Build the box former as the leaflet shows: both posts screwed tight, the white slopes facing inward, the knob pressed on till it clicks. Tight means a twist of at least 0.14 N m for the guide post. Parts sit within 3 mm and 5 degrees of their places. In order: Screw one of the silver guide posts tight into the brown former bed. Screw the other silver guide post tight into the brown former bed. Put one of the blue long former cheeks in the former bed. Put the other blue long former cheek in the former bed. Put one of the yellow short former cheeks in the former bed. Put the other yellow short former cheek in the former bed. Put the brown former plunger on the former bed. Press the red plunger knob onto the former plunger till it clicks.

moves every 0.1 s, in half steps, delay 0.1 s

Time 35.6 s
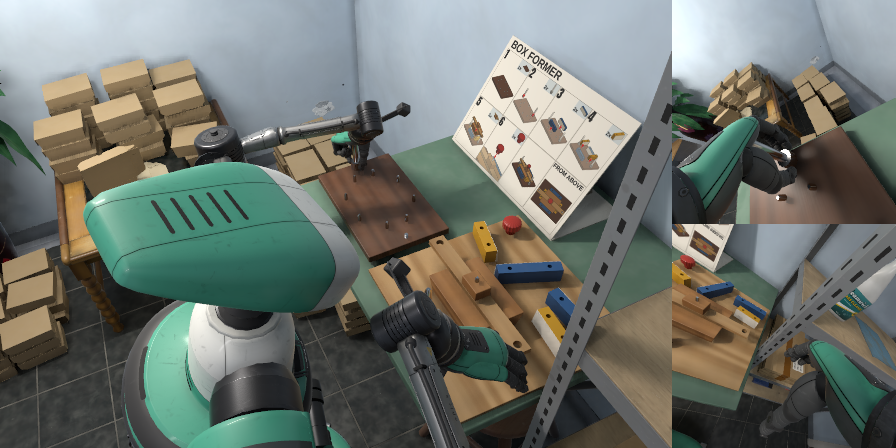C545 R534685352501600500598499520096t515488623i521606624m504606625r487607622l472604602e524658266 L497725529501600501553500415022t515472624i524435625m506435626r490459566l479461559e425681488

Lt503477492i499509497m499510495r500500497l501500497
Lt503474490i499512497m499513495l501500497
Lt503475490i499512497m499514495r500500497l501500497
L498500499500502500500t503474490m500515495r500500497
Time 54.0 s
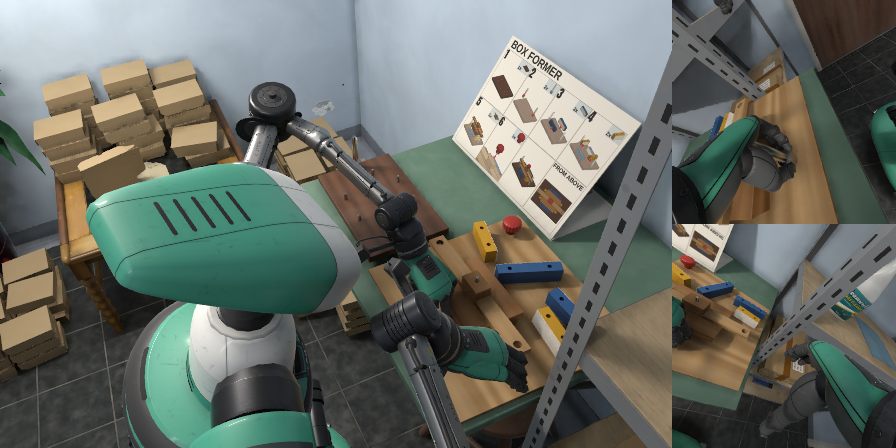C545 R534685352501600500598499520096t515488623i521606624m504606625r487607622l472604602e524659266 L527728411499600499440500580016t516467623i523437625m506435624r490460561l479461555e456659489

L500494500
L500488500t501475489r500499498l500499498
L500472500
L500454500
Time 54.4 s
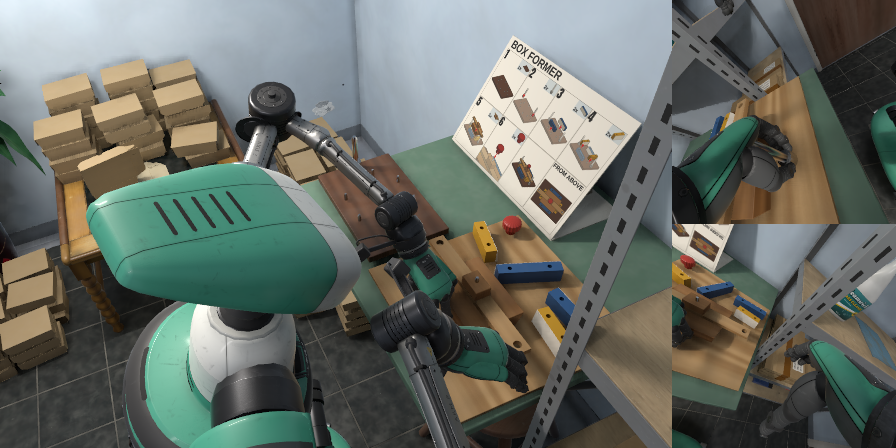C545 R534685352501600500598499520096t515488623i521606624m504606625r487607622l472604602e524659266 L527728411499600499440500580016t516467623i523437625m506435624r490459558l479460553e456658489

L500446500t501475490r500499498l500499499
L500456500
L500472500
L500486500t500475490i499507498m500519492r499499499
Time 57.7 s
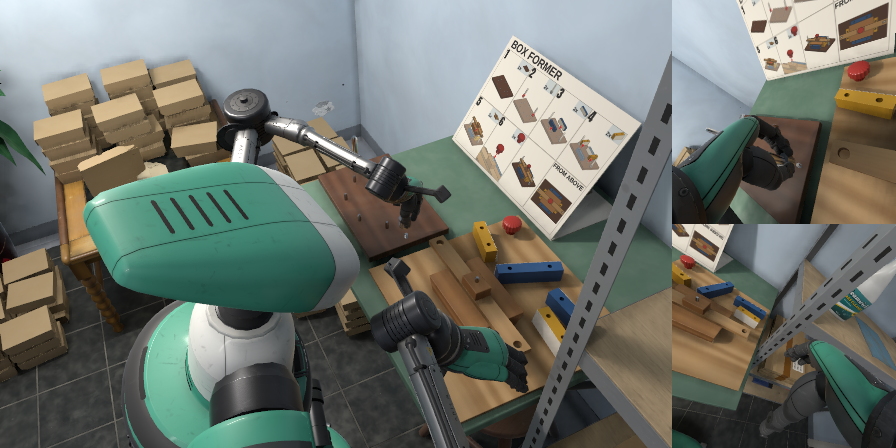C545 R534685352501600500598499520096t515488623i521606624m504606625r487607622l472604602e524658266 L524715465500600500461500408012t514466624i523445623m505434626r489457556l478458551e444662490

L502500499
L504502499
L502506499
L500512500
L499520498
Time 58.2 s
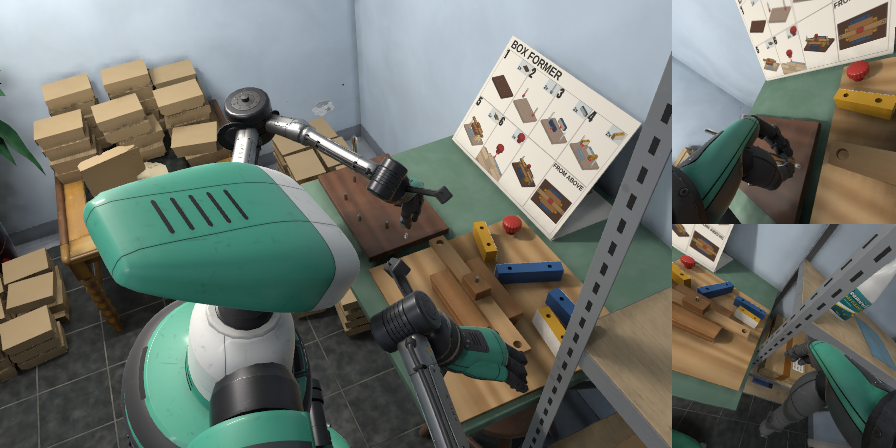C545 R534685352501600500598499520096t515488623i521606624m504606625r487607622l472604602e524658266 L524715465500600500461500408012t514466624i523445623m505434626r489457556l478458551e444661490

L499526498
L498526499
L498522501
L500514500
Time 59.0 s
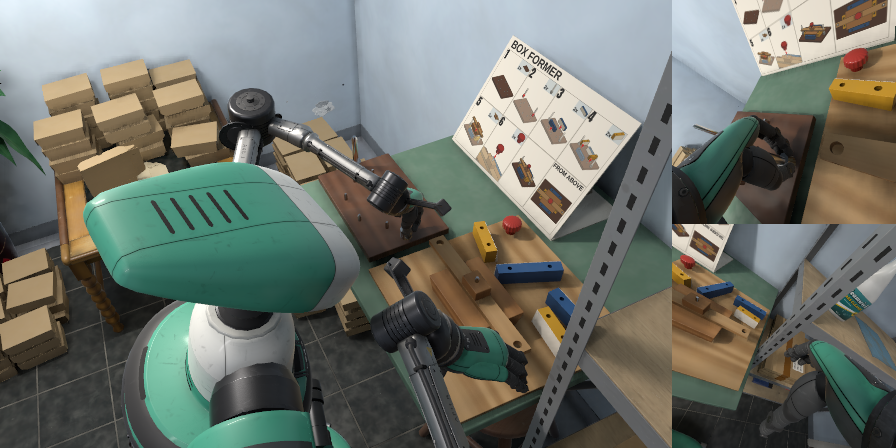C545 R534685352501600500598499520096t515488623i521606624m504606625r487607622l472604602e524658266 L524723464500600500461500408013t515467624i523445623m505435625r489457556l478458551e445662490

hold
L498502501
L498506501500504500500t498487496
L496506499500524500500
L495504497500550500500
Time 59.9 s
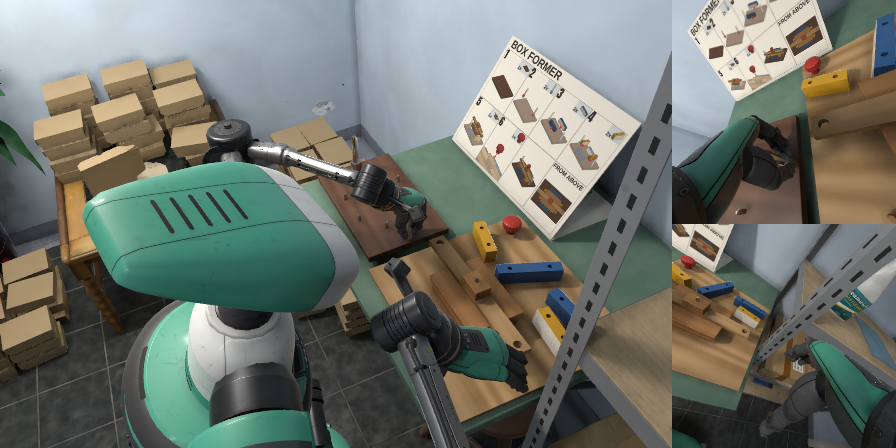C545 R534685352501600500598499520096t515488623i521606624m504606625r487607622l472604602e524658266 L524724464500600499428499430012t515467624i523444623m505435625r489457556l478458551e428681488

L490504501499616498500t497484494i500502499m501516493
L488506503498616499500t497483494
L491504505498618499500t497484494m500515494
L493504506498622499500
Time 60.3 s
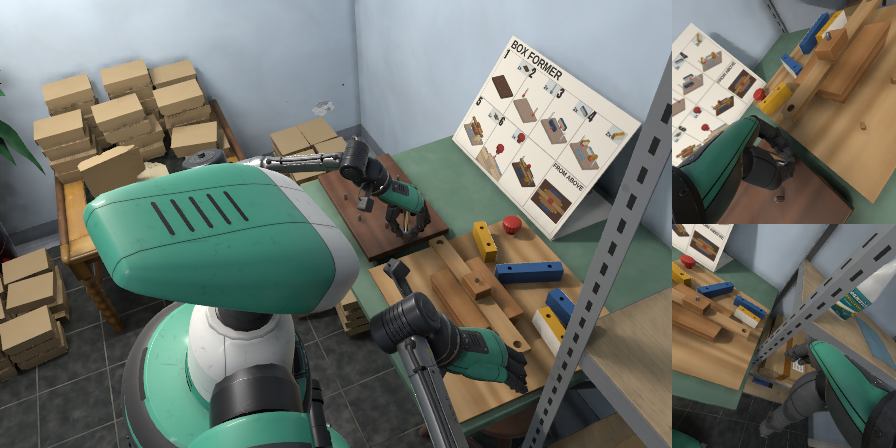C545 R534685352501600500598499520096t515488623i521606624m504606625r487607622l472604602e524659266 L522724463499600500401499512012t515466624i523445623m507434625r489457556l478458551e417692482

L493504506498626499500t498483494
L496504509498626501500t498482494m499517493
L496504509498626501500
L499504511498628501500
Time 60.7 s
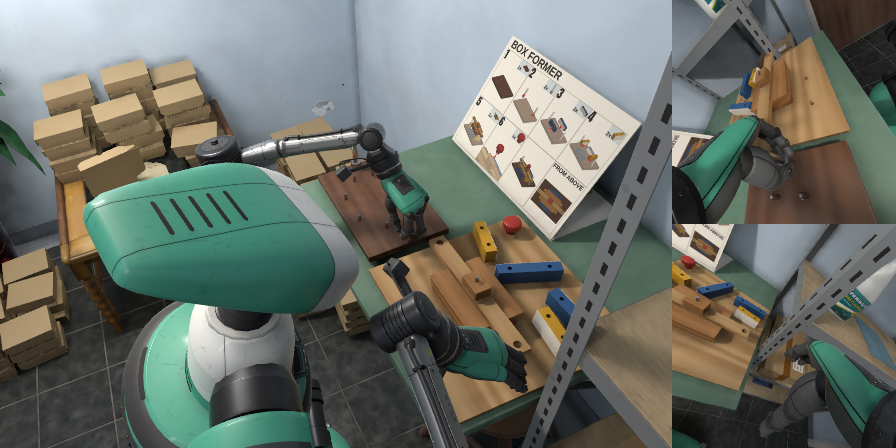C545 R534685352501600500598499520096t515488623i521606624m504606625r487607622l472604602e524658266 L520724464499600500443500582012t515466624i523445623m506435625r489457556l478458551e427684488

L501502510498628501500e625366509
L503502510500626500500e628388489
L504504507498626501500t498483494m501515494e623424478
L506502507498628501500
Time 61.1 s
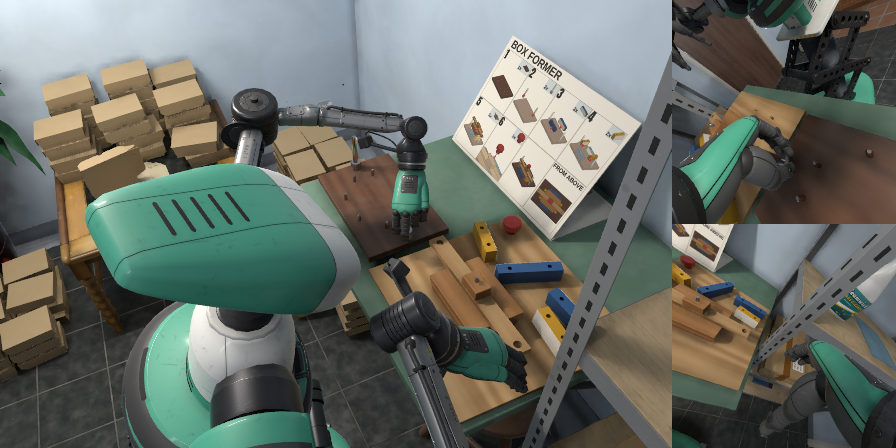C545 R534685352501600500598499520096t515488623i521606624m504606625r487607622l472604602e524659266 L520724466499600500526500596011t515466624i523445623m505435625r489457556l478458551e450660490

L507502504499618502500
L505504503501594502500t497484494i500500501
L504504501501562502500t498491497m499508497
L502504499500532500500t500499500i500500499m500501500
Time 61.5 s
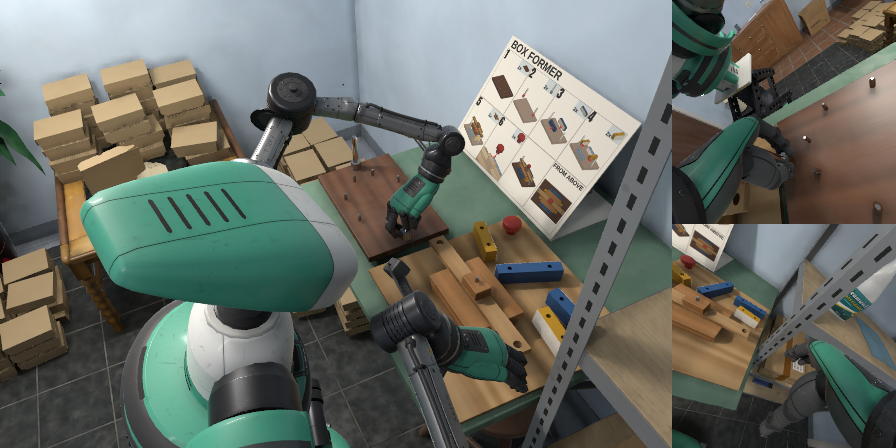C545 R534685352501600500598499520096t515488623i521606624m504606625r487607622l472604602e524658266 L521724467499600500583501555012t515466624i523445623m507435625r489457556l478458551e468651484

L500504500t500501500i500499499m500499500
Lt500501500i500498500m500499500
Lt500502500i500497501m500498500
Lt500502500i500497501m500498500
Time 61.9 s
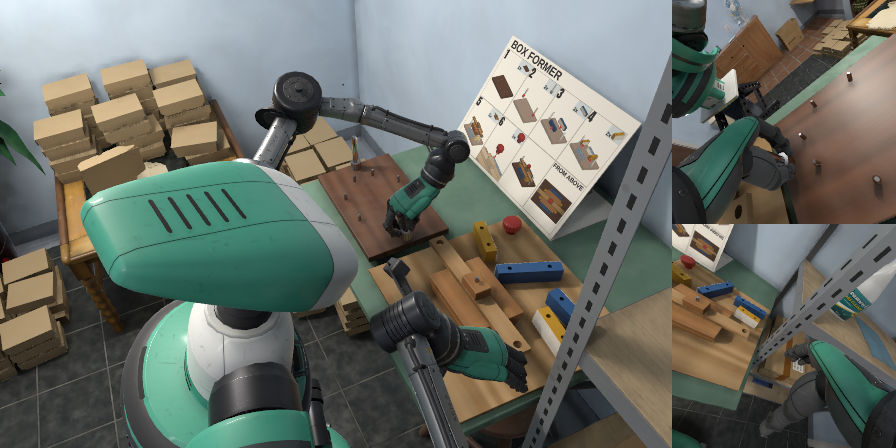C545 R534685352501600500598499520096t515488623i521606624m504606625r487607622l472604602e524658266 L522724467499600500593500537015t515469624i523445623m507433625r489457556l478458551e470651484

Lt500509500i500489501m500493500r500502502l500501502
Li501485501r500502506l500501503
Lt500506500i501488501m500497500r500500505l501503504
Li500495501m500502500r500500503l501501505
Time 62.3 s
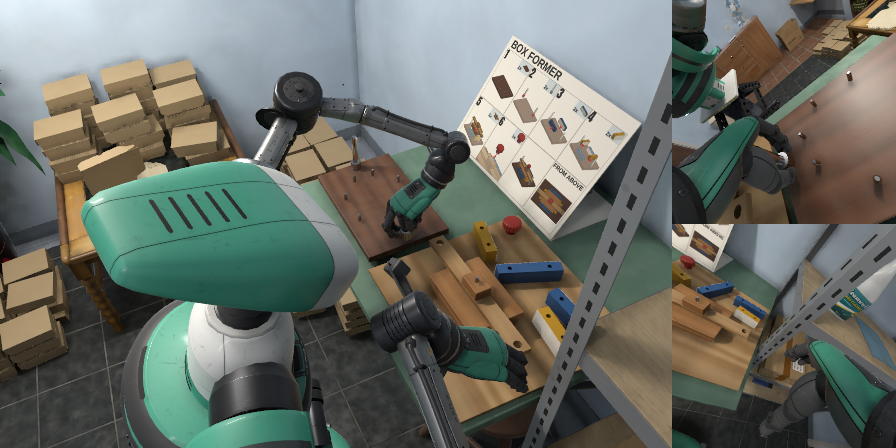C545 R534685352501600500598499520096t515488623i521606624m504606625r487607622l472604602e524658266 L522724467499600500593501537030t515475624i523434624m507427625r490459558l478459553e470651484

L499500498500488500500r500500502
L499500496500466500500r500500502l500500503
L498500494500436500500r500500502
L498500494500404500500r500500502l500500502
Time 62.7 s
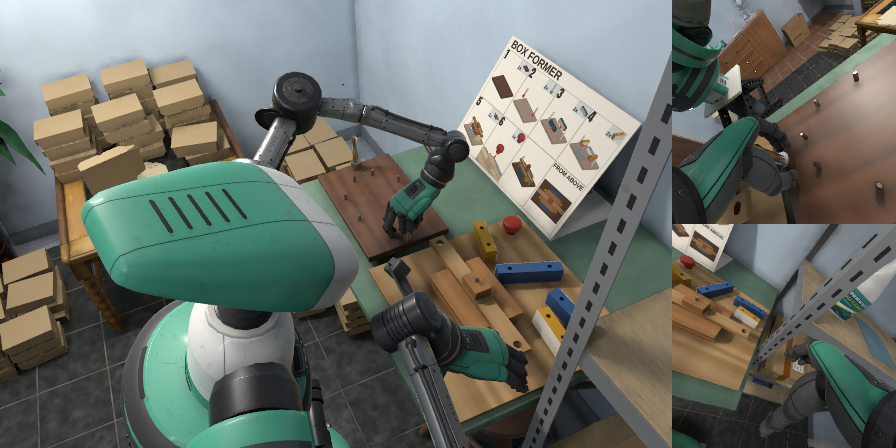C545 R534685352501600500598499520096t515488623i521606624m504606625r487607622l472604602e524658266 L522724467499600500589501546034t515478624i523429625m507428625r490459562l479461558e469651484

L501500496500384500500r500500502
L503498495500376500500
L501498498500374500500r500500501
L499500498499374498500r500501501
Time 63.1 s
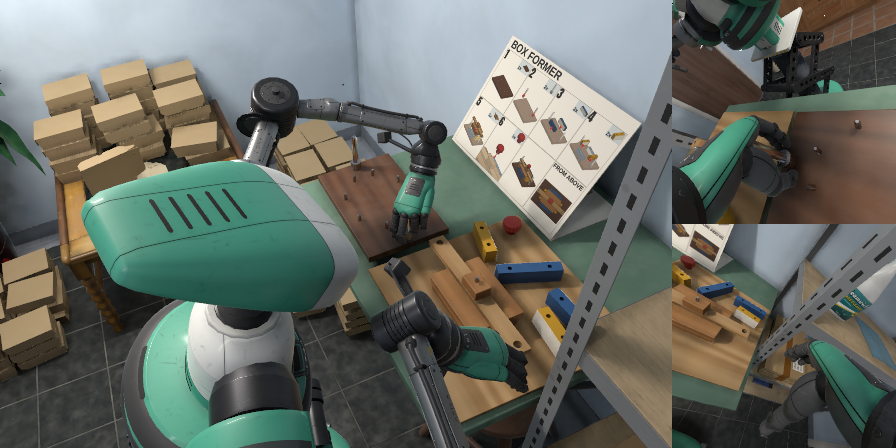C545 R534685352501600500598499520096t515488623i521606624m504606625r487607622l472604602e524658266 L522725466499600500545500589034t515478624i523429625m507429625r490459565l478461560e455657489

L499500496499374498500
L499500496499374498500
L499500498500374500500
L499500498500374500500e418584461
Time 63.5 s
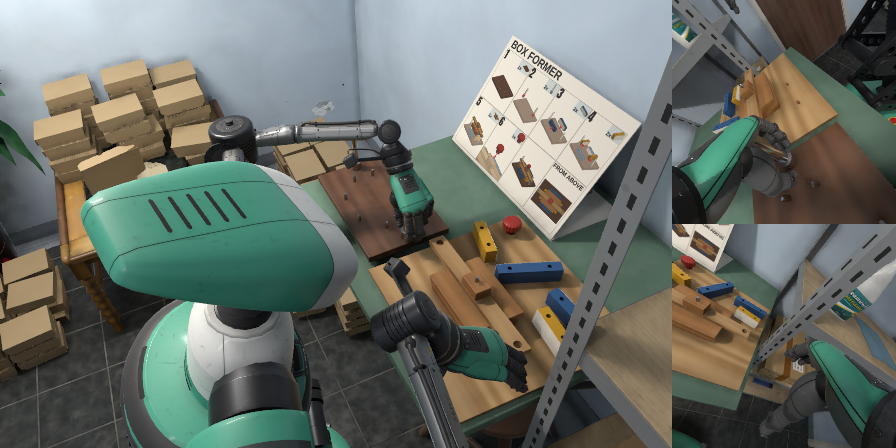C545 R534685352501600500598499520096t515488623i521606624m504606625r487607622l472604602e524658266 L522725465499600500450500587034t515478624i523429625m507429625r490460566l478461560e430680489

L499498498500376500500e436546466
L499500498500378500500e461540471
L502496499502380499500e492544479
L501502498502380499500e522530496
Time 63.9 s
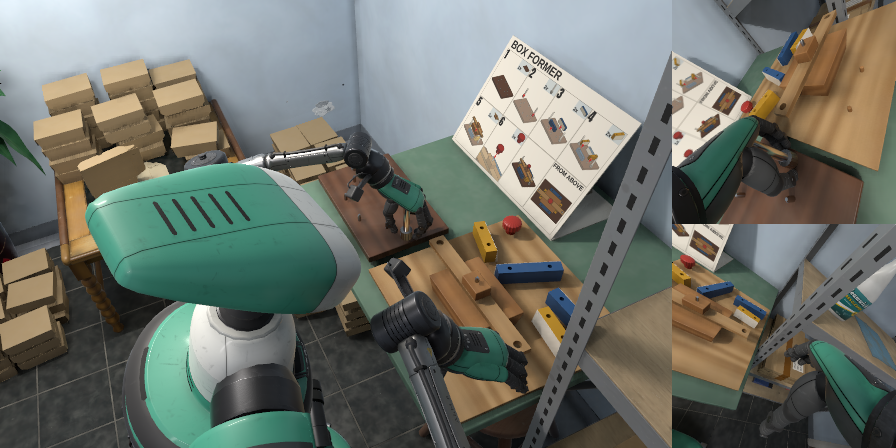C545 R534685352501600500598499520096t515488623i521606624m504606625r487607622l472604602e524658266 L522724465499600499402500519034t515478624i523429625m507429625r490460566l478461560e417694482

L501500498502382499500e548492522
L501500498501392502500e568442543
L501502498501402502500
L502498501502412501500t500495500i500505500m500505500
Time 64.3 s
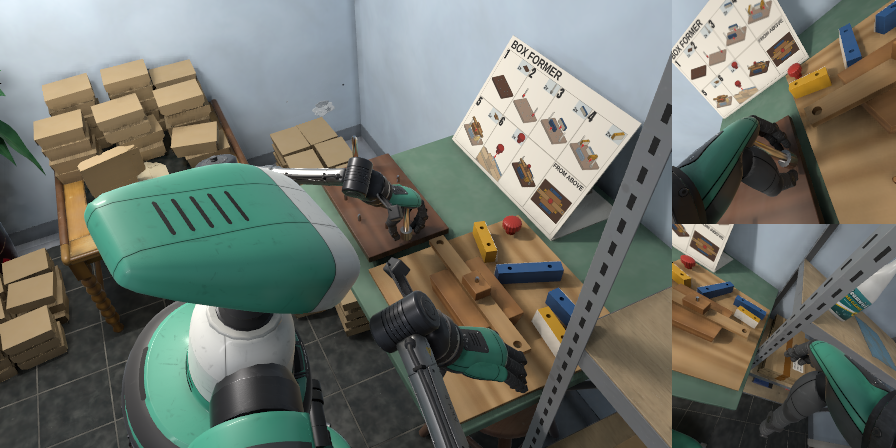C545 R534685352501600500598500520096t515488623i521606624m504606625r487607622l472604602e524659266 L522725465501600498418500443034t515478624i523429625m507429625r490460566l478461560e424694484

L497500505503422503500t500489500i500510500m500511500
L498498507501444502500t500496500i500501500m500502500
L499498502500472500500t501486497i500506499m499506498r500500498l501500498
Lt502477491i499510496m499510495r500500497
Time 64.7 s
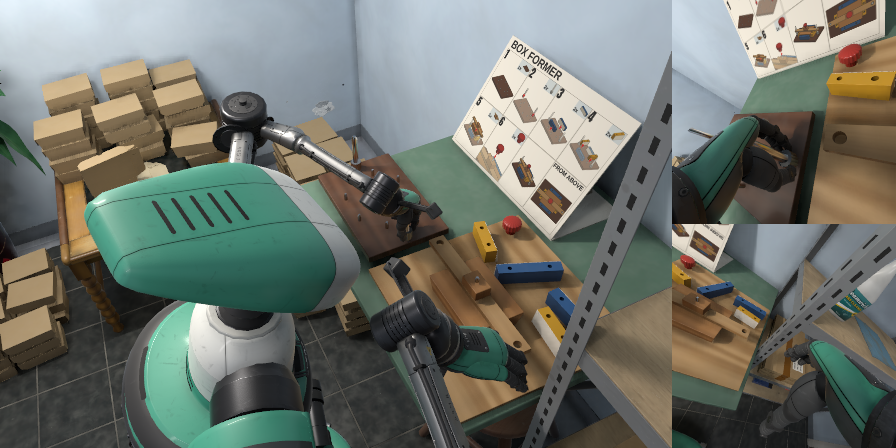C545 R534685352501600500598499520096t515488623i521606624m504606625r487607622l472604602e524658266 L522725465501600500455501411021t515471624i523435625m507435626r490460566l478461560e442661490

L498500501t503471488i498514495m499514494l501500497
Lr500500497
L498498501501504502500t502473489i498512496m500514494r500500497l501500497
L499498502501524502500
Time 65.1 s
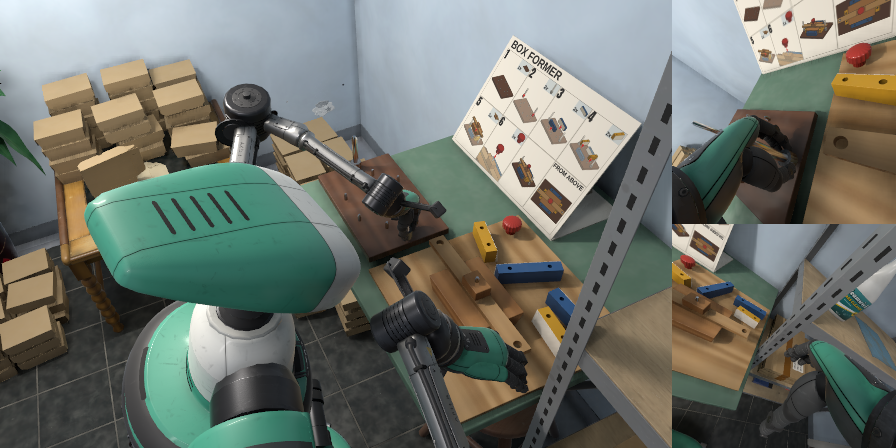C545 R534685352501600500598499520096t515488623i521606624m504606625r487607622l472604602e524658266 L522725465501600500461500408016t516468623i523437624m506436624r490460563l479461557e444659490

L500498500498550501500r500500497l500500498e429648499
L501500498498574499500l500500498e405682479
L498500501499588498500e401650459
L496498501501598498500r500499498l500499498e409604451
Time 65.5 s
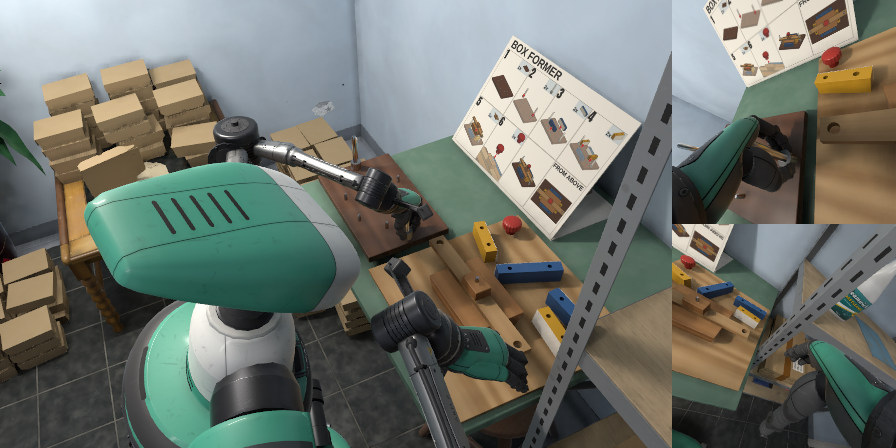C545 R534685352501600500598499520096t515488623i521606624m504606625r487607622l472604602e524658266 L522725465500600498436499423016t515468624i523438624m507436624r490460559l479461554e432681489

L497500503502606499500e426566456
L499498502500612500500e450534468
L499498502499616498500r500499499l500499499e480508487
L499500502498620499500
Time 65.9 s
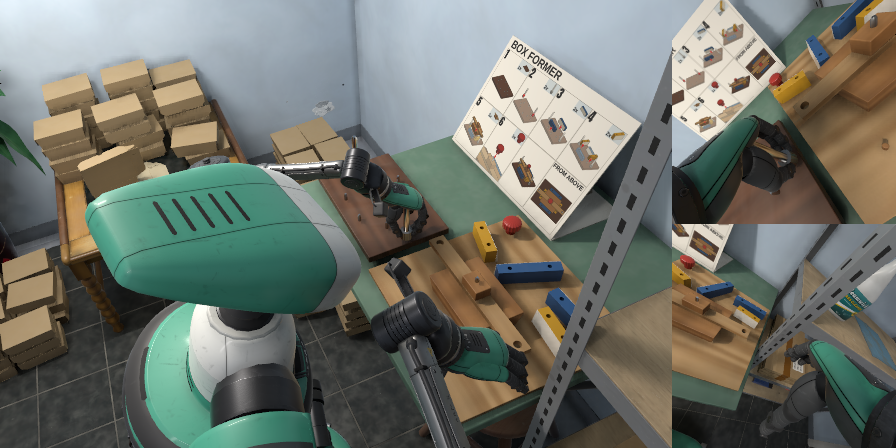C545 R534685352501600500598499520096t515488623i521606624m504606625r487607622l472604602e524658266 L522725465499600500401499484016t516468624i523438624m507436624r490459557l478460552e418696481

L501500502498624499500
L502498501498626499500r500499499l500499499
L502498501498626499500
L502500499498626501500
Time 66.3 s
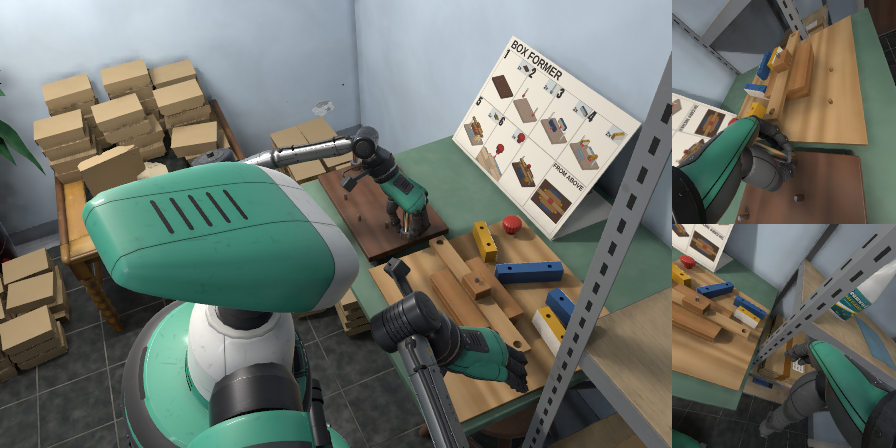C545 R534685352501600500598499520096t515488623i521606624m504606625r487607622l472604602e524658266 L522725465499600500423500564016t516468624i523438624m507436624r490458557l478459551e423691485

L501500502500624500500e608336530
L501498502500620500500e622336507
L501498502501622502500e631372484
L502500499499626502500
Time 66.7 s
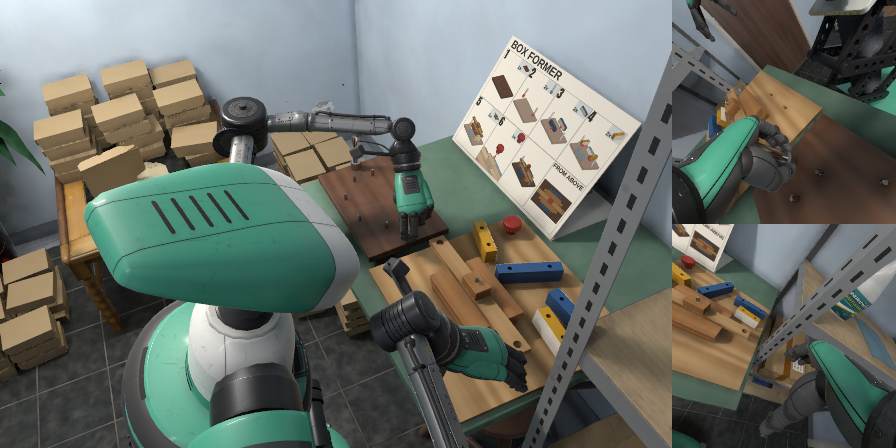C545 R534685352501600500598499520096t515488623i521606624m504606625r487607622l472604602e524659266 L522725465500600500487500599016t516468624i523438624m507436624r490458556l478458551e443663491

L502500499499626502500
L501498498501622502500
L499498498500602500500t500474489r499499500
L499498498501576502500t499480492i499509497m499510496r500499500
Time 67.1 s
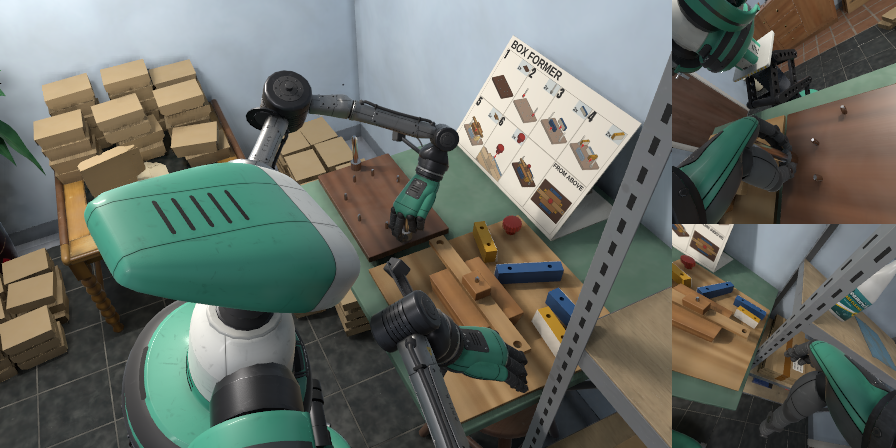C545 R534685352501600500598499520096t515488623i521606624m504606625r487607622l472604602e524658266 L522725465500600500574500568016t517467623i523437624m507436624r490458556l478458551e466650485

L500498500501542502500t499493498i500503499m500503499
L500500500502518501500t500501500i500499500m500499500r500501500
Lt500501500i500499500m500499500r500501500
Lt500502500i499498500m500498500
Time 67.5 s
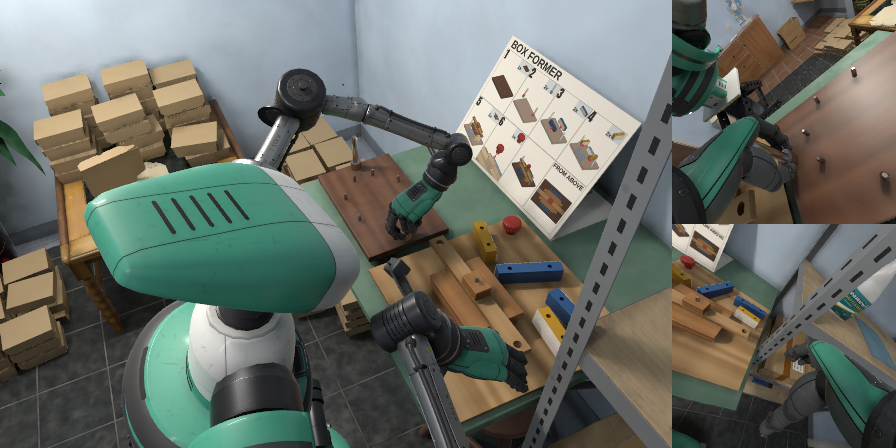C545 R534685352501600500598499520096t515488623i521606624m504606625r487607622l472604602e524658266 L522725465499600499592501538017t517468624i524437625m507436625r490457556l478458551e471648482

Lt499502500i500498500m500498500
Lt499506500i500495500m500495500r500500501l500501501
Lt499506500i500495500r500501502l501503503
Lt499505500r500501506l501502505
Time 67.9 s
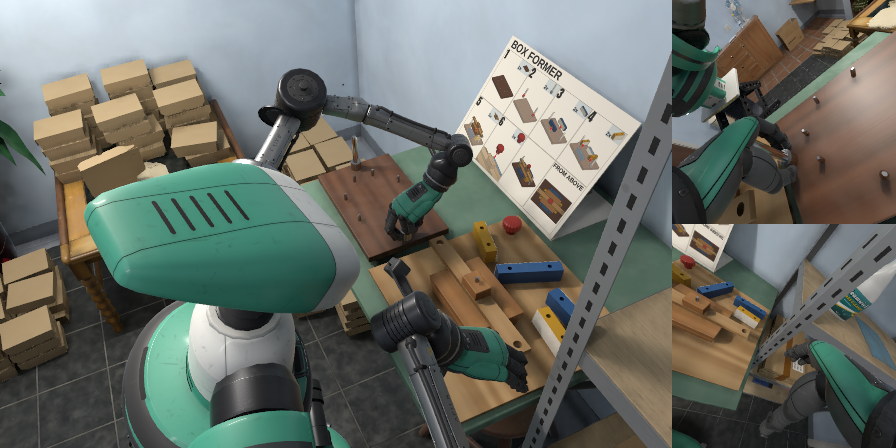C545 R534685352501600500598499520096t515488623i521606624m504606625r487607622l472604602e524658266 L522725465499600500593501537027t516473624i523432625m507431625r490458557l478459551e472648482

Li500499501r500501505l501501503
L498498501500496500500l500500502
L498498501500476500500t499500501r500500502l500500503
L498500501500448500500r500500502
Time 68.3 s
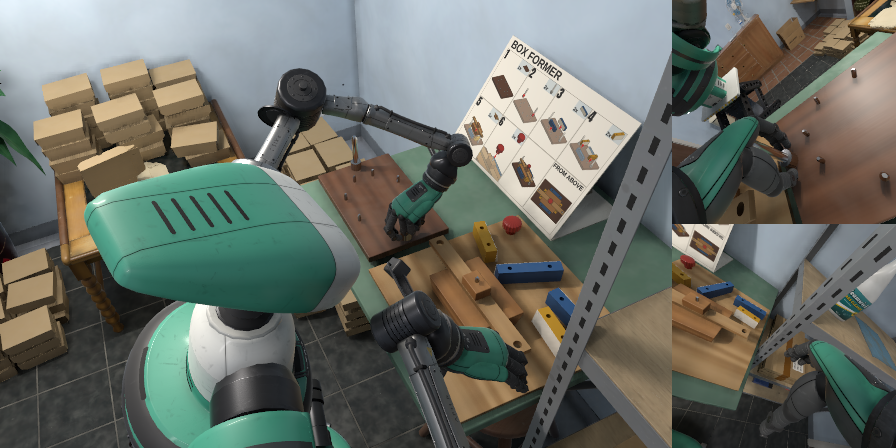C545 R534685352501600500598499520096t515488623i521606624m504606625r487607622l472604602e524658266 L522725465499600500592501538032t516477624i523430626m507430625r490459562l479460555e471648482

L498500501500416500500m500500501r500500502l500500503
L498500501500390500500r500500502
L496498501500378500500r500500502
L496498501500376500500r500500502l501500501
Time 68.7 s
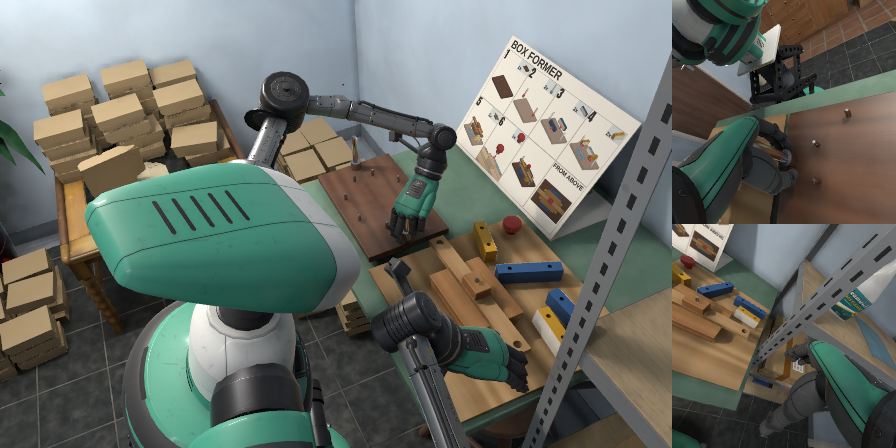C545 R534685352501600500598499520096t515488623i521606624m504606625r487607622l472604602e524658266 L522725465499600501561500579032t515477625i523430626m507429626r490460564l478461559e463652486

L496498499499380498500
L499500496499386498500
L500500494498386499500e389658488
L501500496498382501500
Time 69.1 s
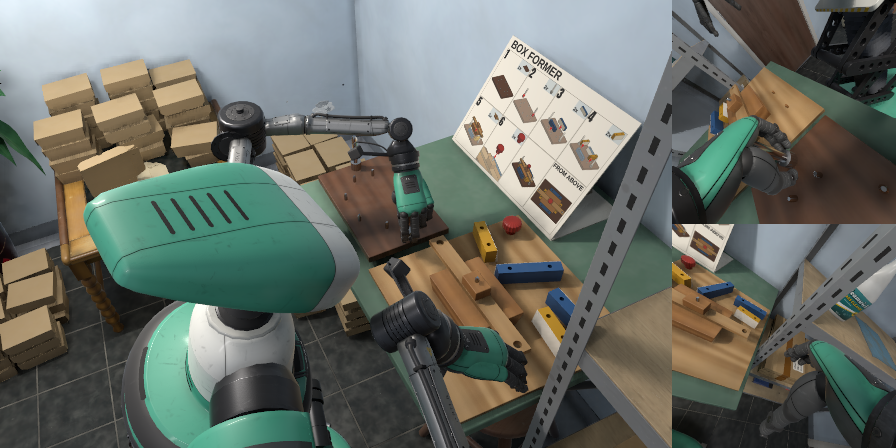C545 R534685352501600500598499520096t515488623i521606624m504606625r487607622l472604602e524658266 L522725465499600500473500596032t515477625i523430626m507430626r490460566l479461559e439669491

L496500501501376502500
L498500501501374502500
L498498499502374499500
L499498498502378499500
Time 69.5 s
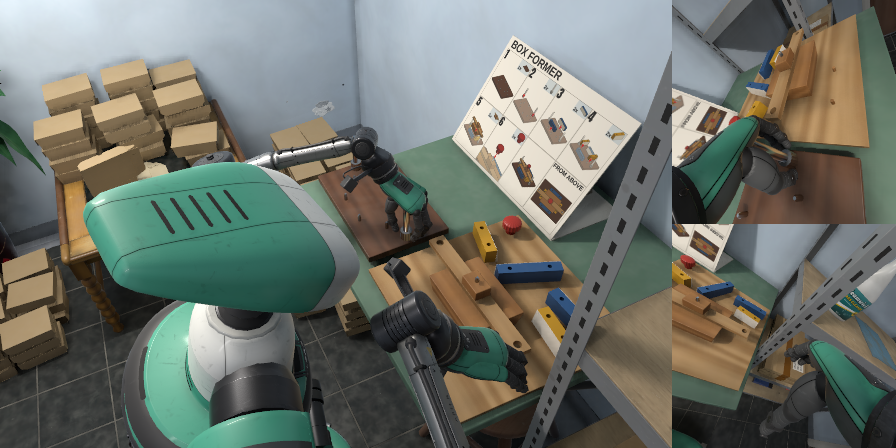C545 R534685352501600500598499520096t515488623i521606624m504606625r487607622l472604602e524658266 L522725465499600499410500543032t515477625i523430626m507430626r490460566l479461559e422694483

L499500498502380501500
L501502498501382502500e524494512
L501500498501384502500e552470531
L501500498501390502500e576424549
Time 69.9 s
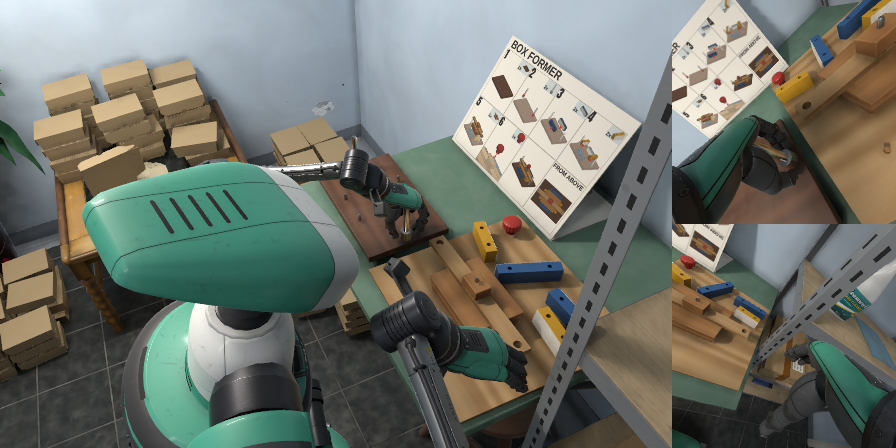C545 R534685352501600500598499520096t515488623i521606624m504606625r487607622l472604602e524658266 L522725465500600498408500462032t515477625i523430626m507430626r490460566l479461559e419697481

L499502498502400501500t500496500i500504500m500504500e597368556
L499502502503414503500t500494500i500506500m500506500e602324544
L497500505503430503500t500494500i500506500m500506500e594320517
L499496504502458501500t500494500i500506500m500501500e560380500
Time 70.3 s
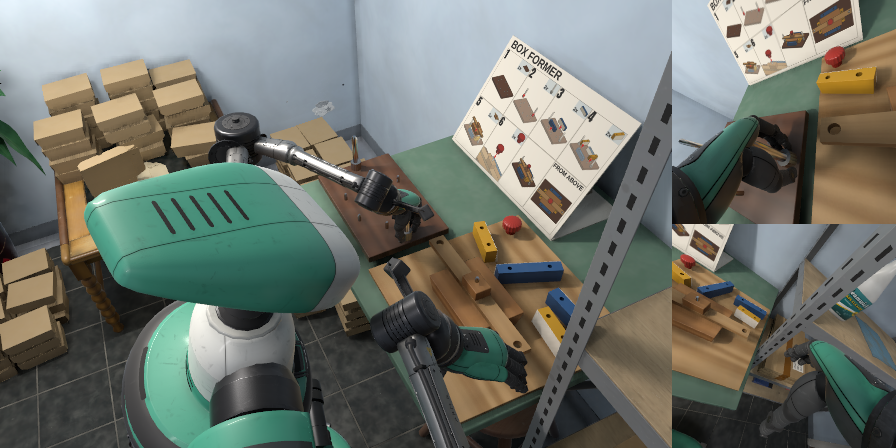C545 R534685352501600500598500520096t515488623i521606624m504606625r487607622l472604602e524659266 L522725465501600499445500417026t515473625i523433626m507432626r490460566l479461560e436675490

L498498501500482500500t500495499i500503499m500503499e526452497
L498500501t501484495i499507498m499508497r500500498l500500498e504494499
Lt503476491i498512496m499513495r500500497
Li498512496l500500497
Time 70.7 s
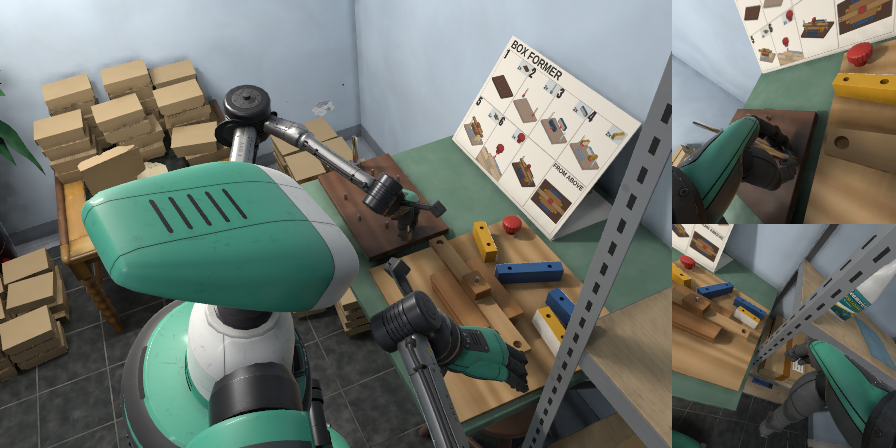C545 R534685352501600500598499520096t515488623i521606624m504606625r487607622l472604602e524658266 L522725465501600500462500408019t515470625i524436626m506435626r490460566l479461559e443660490

Lt502476491i498512496m500511495r500500497
L498498501500514500500t502477491r500500497l501500498
L498498501500538500500t501478491l501499498
L499500498498564501500t501479492r500500497l500499498e418670488
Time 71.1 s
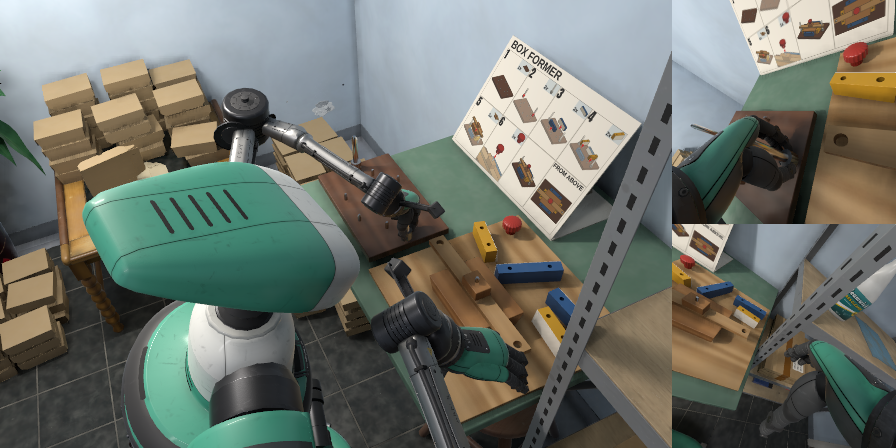C545 R534685352501600500598499520096t515488623i521606624m504606625r487607622l472604602e524658266 L522725465500600500456500410017t516469624i524437625m507436625r490460561l479460556e442662490

L499500498500582500500e405660466
L496498501499592498500r500500497l500500498e405620452
L496498501501602498500e416576453
L496500501499610498500t502478492r499499498l500499498e440546463
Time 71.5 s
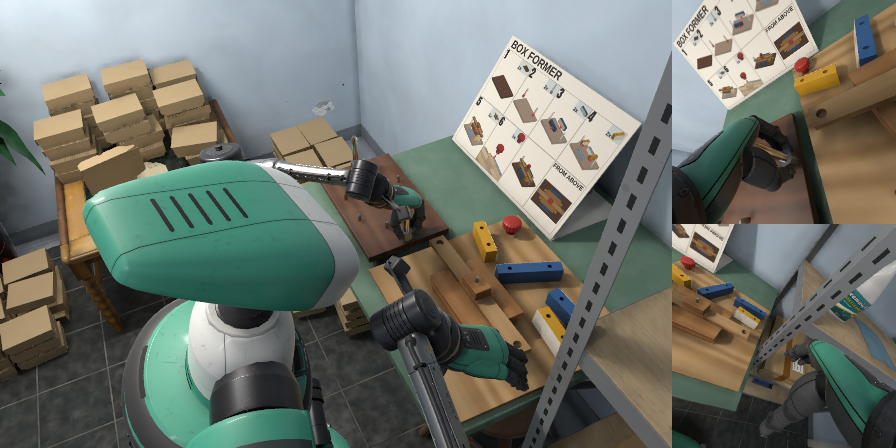C545 R534685352501600500598499520096t515488623i521606624m504606625r487607622l472604602e524658266 L522725465500600499414499448017t515468624i524437625m507436625r491460558l479460553e425690486

L499498502500614500500
L498498501499618498500
L498500501499622498500r500499499l500499499
L498498501498624499500
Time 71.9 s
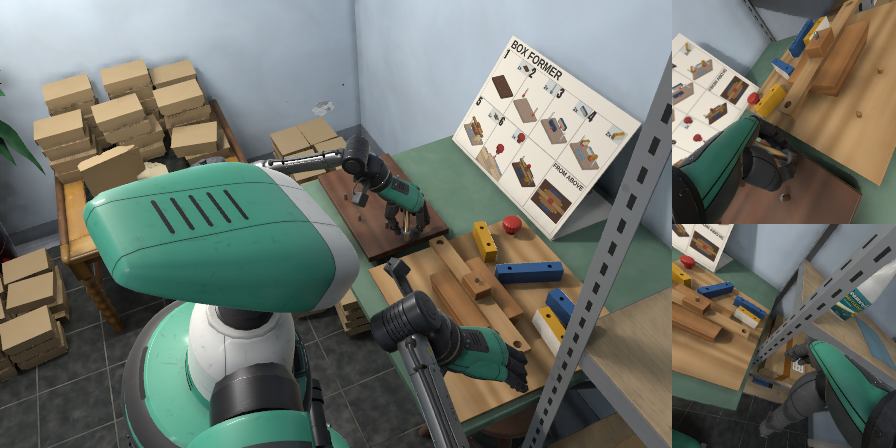C545 R534685352501600500598499520096t515488623i521606624m504606625r487607622l472604602e524658266 L522725465500600500403500525017t515468624i524437625m507436625r490459557l478459552e418696481

L501498502498626501500
L500500500498626501500
L498498501500626500500
L499498502500626500500e617330519
